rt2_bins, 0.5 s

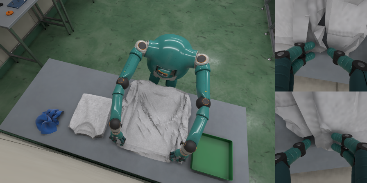R 760 -209 21, 29 8 -95, -1 100 9, 39, tips 0 -28 146, 12 27 146, -12 28 147. L 755 224 21, 28 -12 -95, 0 99 -12, 22, tips 0 20 145, 12 -20 146, -12 -19 146. Base. Camera 922 -17 1218, -45 -13 -88, -29 96 1

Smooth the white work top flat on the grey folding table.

0 128 128 128 128 128 128 188 128 130 128 128 125 128 128 126 128 129 128 128 128 128 128 255 128 113 123 128 139 124 128 139 124 128 128 128
